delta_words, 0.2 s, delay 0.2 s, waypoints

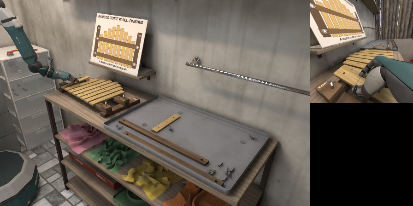R -500 582 1431, 46 66 59, 82 -8 -56, 20, tips 16 22 125, 15 69 125, 6 45 63. Base. Camera 650, 0 46 89, 100 0 0

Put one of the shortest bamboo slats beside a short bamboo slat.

R right 1 down 2 close 16t501509499i501491498m500499501 B500500501
